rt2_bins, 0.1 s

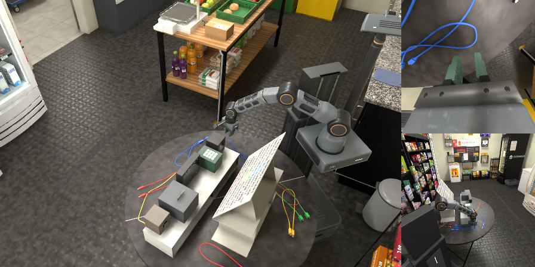R -275 -467 92, 0 -1 -100, -93 -36 1, 27. Base. Camera 1018 -1087 1535, -66 22 -72, 31 95 1

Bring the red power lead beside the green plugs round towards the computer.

0 137 134 133 128 128 143 182 128 128 128
